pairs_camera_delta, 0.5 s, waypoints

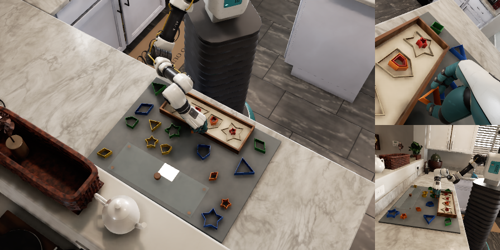R 40 12 1833, -2 54 84, 90 37 -22, 24, tips 15 27 124, 24 67 125, 6 65 125, -10 42 57, -22 42 51. Base. Camera 1642, 1 -53 -85

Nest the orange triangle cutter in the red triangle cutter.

position x=+5 y=-87 z=+56 rotation rx=+0.6 ry=-9.9 rz=-16.7 grip=-15 thumb thumb_x=+0 thumb_y=+8 thumb_z=-2 index index_x=-1 index_y=-5 index_z=-1 middle middle_x=+0 middle_y=-4 middle_z=-1 ring ring_x=+0 ring_y=+2 ring_z=-1 little little_x=+0 little_y=+0 little_z=+0 | base forward=+0 left=+0 turn_left=+0.0
